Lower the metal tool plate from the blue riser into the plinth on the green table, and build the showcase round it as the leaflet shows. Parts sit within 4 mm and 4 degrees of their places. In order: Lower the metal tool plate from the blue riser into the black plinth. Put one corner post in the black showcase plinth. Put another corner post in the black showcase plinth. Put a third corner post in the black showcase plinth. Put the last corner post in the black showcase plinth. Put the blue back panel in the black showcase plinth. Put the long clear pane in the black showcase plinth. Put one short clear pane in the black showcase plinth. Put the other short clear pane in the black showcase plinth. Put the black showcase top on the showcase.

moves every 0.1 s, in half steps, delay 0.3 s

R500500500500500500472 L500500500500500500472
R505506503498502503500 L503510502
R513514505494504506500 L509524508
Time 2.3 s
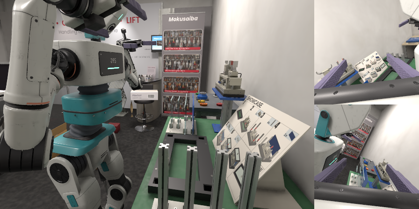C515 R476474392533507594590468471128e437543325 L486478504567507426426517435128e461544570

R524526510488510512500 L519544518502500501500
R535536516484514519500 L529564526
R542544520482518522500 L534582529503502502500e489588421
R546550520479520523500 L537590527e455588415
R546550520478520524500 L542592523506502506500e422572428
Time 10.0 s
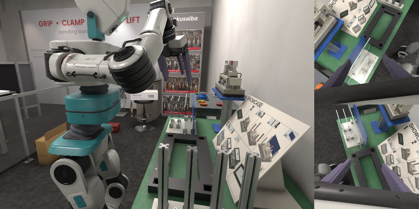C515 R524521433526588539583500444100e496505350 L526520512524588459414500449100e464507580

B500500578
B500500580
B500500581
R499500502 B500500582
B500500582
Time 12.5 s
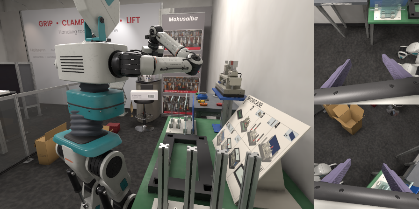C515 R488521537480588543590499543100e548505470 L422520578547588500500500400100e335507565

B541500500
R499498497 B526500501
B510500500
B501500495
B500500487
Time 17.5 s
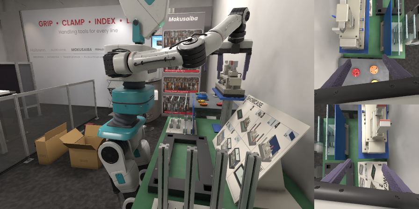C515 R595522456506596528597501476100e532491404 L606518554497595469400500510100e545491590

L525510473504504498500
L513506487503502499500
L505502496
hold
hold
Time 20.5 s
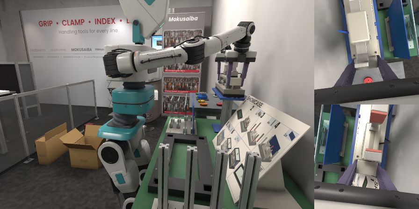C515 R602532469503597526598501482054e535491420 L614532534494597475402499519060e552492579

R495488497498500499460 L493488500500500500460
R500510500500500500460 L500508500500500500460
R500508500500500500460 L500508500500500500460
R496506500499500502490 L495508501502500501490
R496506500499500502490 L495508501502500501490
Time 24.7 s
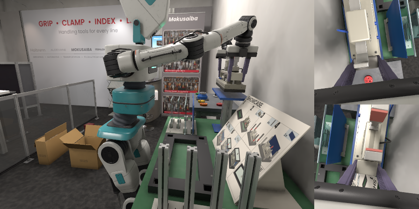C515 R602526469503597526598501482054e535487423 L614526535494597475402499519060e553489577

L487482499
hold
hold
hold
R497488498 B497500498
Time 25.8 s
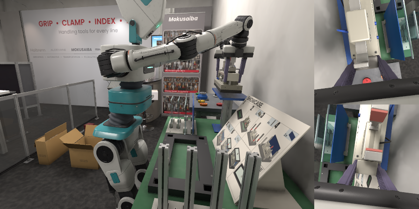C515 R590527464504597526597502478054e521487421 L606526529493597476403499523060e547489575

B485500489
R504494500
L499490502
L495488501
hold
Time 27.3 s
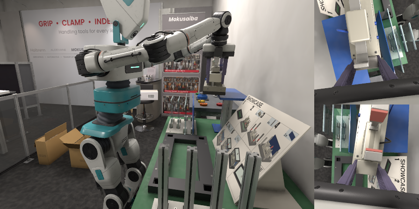C515 R567527448506597525596501473054e499491405 L586526512493597476404500528060e538491574

R439488415498498499500e446498423 L433488418499498502500
R442488414e438488428 L433490421499496502500
R441490416498498499500e438490435 L433490421
R441488416498498499500e439498443 L433490421499496502500
R442490414498498499500e442502449 L433490421
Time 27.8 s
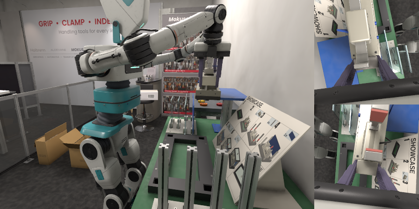C515 R553528424506597525597500477054e484492381 L569527489494597476403500524060e540490567

R444488415498498499500e439494454 L434490419499496502500
R444488415498498499500e434490458 L433490421
R443490417498498499500e440498464 L433490421497496501500
R443490417498498499500e438504468 L435492422
R446502419e445508472 L438502424498498499500
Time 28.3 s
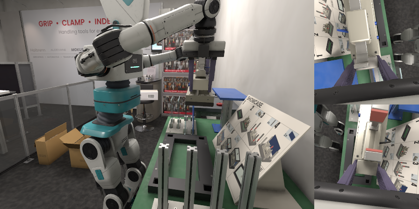C515 R538528401505597525598500480054e467492367 L552528466495597476402500520060e543488553

R449518425498498499500e445516474 L442518430498498499500
R462542447e454524480 L457542451499498502500
R478562471e464526486 L476562474
R492574490e476528490 L490576494
R498576499e485528494 L496578502
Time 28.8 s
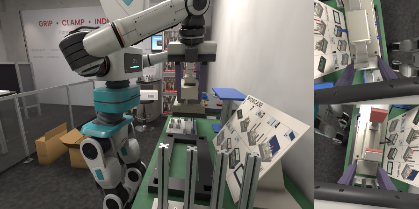C515 R525535381505597525599500483054e452497359 L537535446496597475402501517060e542488537

R497576501e489524496 L497576505
R497576501e490520497 L495574504
R497572501e494528499 L495572504e502524504
R497568501e496532500 L497568505e505538503
R497564501498502499500e499526502 L497564505e503546502
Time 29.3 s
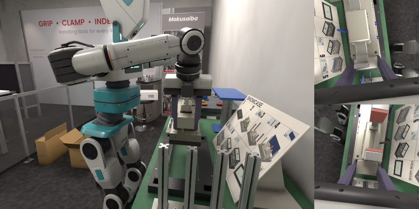C515 R524559379504597525599500483054e447505358 L536559445496597475401500517060e544500537

R498560499e502520501 L495560504e499538502
R498544499e502514501 L498544503e499524502
R498526499e503508502 L498526503e501516503
R497506501e502502501 L497506505e501508503
Re502498501 Le501500503
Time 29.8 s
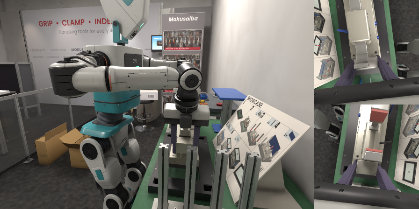C515 R524580379504597525599500483054e446512358 L536579445496597475401500517060e544510537

hold
hold
R498498499 L500498504498502499500
R500508500498504499500 L502508504
R497516501 L501518503
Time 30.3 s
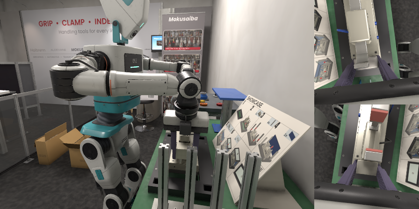C515 R524582380504597525599500483054e446513358 L536582445496597475401500517060e544512537

R500518500 L501518503498502499500
R498518499 L498518503
R499522502500500500534 L496522502498500499528
R497516501 L496518502
R497508501 L498508503
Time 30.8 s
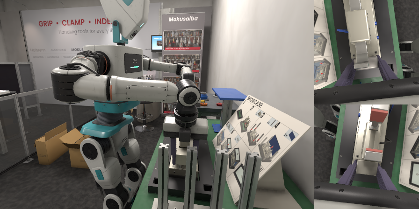C515 R524589380505597525598500483054e446516358 L537589445496597475402500518060e543516537

hold
hold
R497504501
L499504502
hold
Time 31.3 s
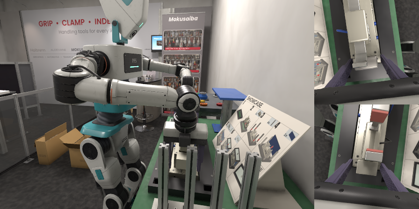C515 R525592380505597525598500483088e447517359 L537592445496596474402501518088e543517537

hold
hold
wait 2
L504500500
L507502500
hold
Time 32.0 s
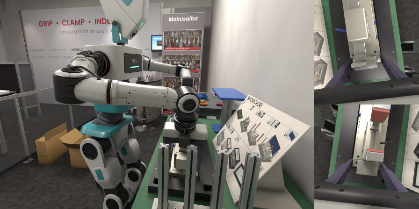C515 R524592380504597525598500483088e447517359 L537592445496596474402501518088e543518537

L503500499
hold
hold
R499482497 L500482504
R498460492 L501464510
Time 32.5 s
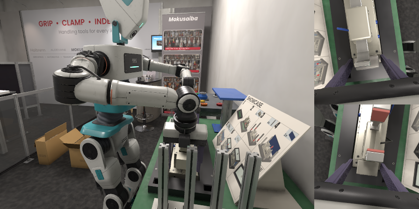C515 R524592380504597525598500482088e447517359 L538593445496596474402501518088e543518537

R498432485 L502438515e507462516
R495412481 L502418520e507450516
R496396484 L503402518
R498392487500504500466 L502398515500502500460
R502404485502514497500 L506402525499502502460
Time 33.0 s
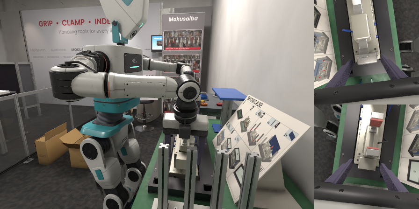C515 R524579377505597525598500483088e445512358 L538580448496596474402501518088e544510541

R507418481506526494500 L513410540496500502460
R506436478507534492500 L521422559491500504500
R509450477505536491500 L524436573488500504463
R509462477505536491500 L528452586486500503500
R510470476507536492500 L530466590486500503500
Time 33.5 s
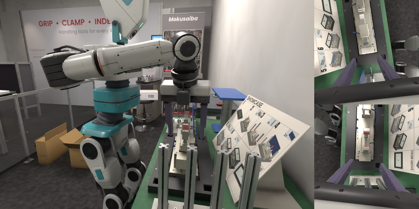C515 R525555372513596526594497466062e442506357 L541555458495595470402501518048e544500553

R508478475507536492500 L531480593486500503500
R509486473506536490500 L531492596486502503500
R509494473506536490500 L531500596486502503500
R508496475505536491500 L531504596485500505500
R509498473505536491500 L532512594485500505500
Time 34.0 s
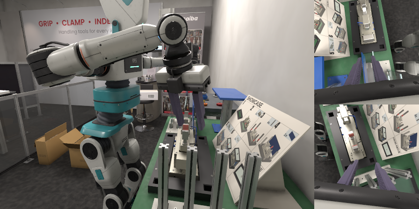C515 R527547365529592524576493436054e435505356 L549546483493590457402501518030e536503582

R509498473506536490500 L531522593486500503500
R509498473506536490500 L529530585486500503500
R507498472505536491500 L526534574486500503500
R507500472505538491500 L519528553490500501500
R507500472506538490500 L513520533495500501500
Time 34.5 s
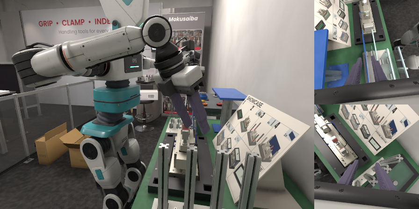C515 R529546358544588517549492413054e427505355 L557551508490582444402500518030e519508604

R509502470506536490500 L507510516
R513504470505536491500
R513508470505536491500
R513510470506536490500
R513510470506534490500
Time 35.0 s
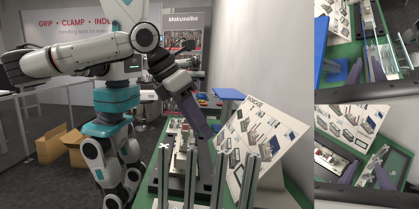C515 R533547349555583502512495401054e422505355 L560555516489579440402500518030e514509608

R514508473505532491500
R510506480503524495500
R507506488502514497500
R504504493501508498500
hold
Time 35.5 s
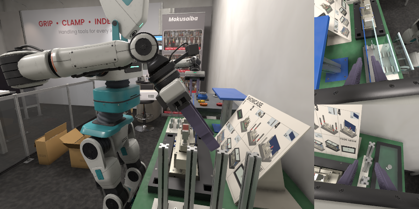C515 R535549343560580490485499401054e421506355 L560555516489579440402500518030e514509608

hold
hold
R508510498e504496498
R516522496e513498498
R526536495500498500500
R532546493
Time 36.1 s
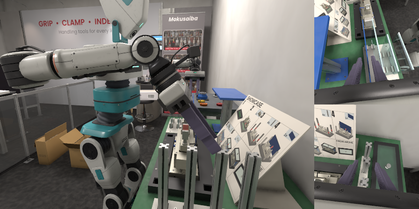C515 R536550342560579489482500402054e422506355 L560555516489579440402500518030e514509608

R531542495
R523532497501500498460
R514522497500500500460
R509514496498500499460
R505508499
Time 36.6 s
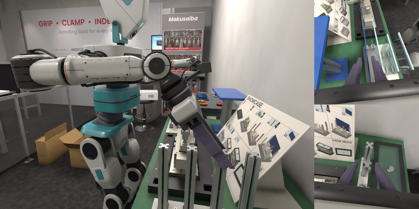C515 R543560340560579489483500402054e428508355 L560555516489579440402500518030e514509608

R502502501500500500460
R500500500500500500475
R500500500
hold
hold
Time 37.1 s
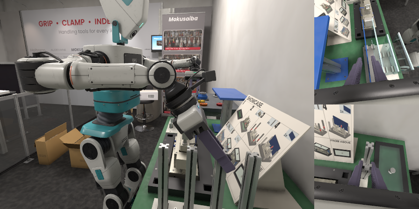C515 R545563340560579489483500401025e430509355 L560555516489579440402500518030e514509608

hold
R500486500
R500468500
R500446500
R500436500
R502446501
R500464500
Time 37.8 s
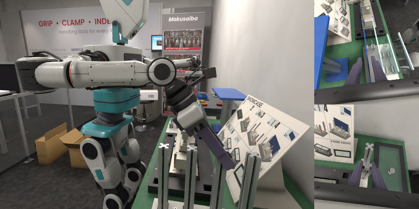C515 R545558340560579489483500402025e430508355 L560555516489579440402500518030e514509608

R500480500
hold
hold
hold
hold
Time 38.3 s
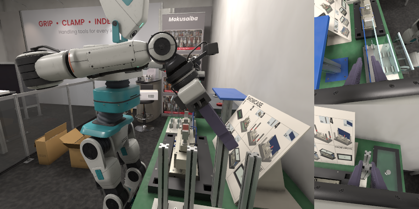C515 R545548340560579489483500401025e430506355 L560555516489579440402500518030e514509608

R502500515
R506500534
R511500560
R515500581e514494499
R516500594 Le498492503
R518498599 L500500500
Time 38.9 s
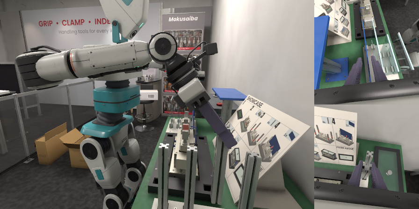C515 R546548345560579489483500402025e431506355 L560555516489579440402500518030e514509608

R517500604
R517500604
R518500602503500499500
R518500602
R518500602e563492515
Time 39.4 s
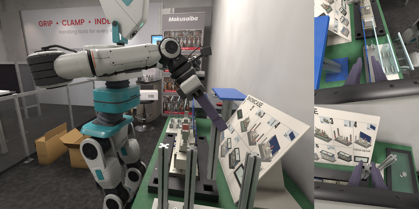C515 R550548371560579489483499402025e440506356 L560555516489579440402500518030e514508608

R518498602
R517498601
R517500601
R518500602
R518500602
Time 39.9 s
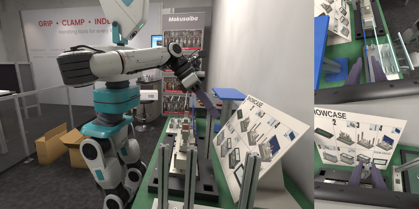C515 R556549402560579490483500402025e458505361 L560555516489579440402500518030e514509608

R518500602
R518500602
R517500601e571492564
R517500601501500498500e565490567
R515502595
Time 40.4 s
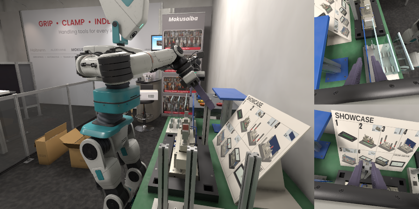C515 R560549427560579489482500402025e479505375 L560555516489579440402500518030e514509608

R514508583
R509518552
R503524523
R501516505
hold
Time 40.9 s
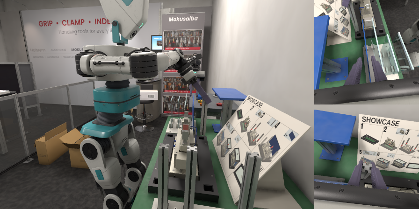C515 R564551452560579489482500402025e493505391 L560555516489579440402500518030e514508608

hold
R498500499
hold
R497508498500502500500
R495516497
R497522498
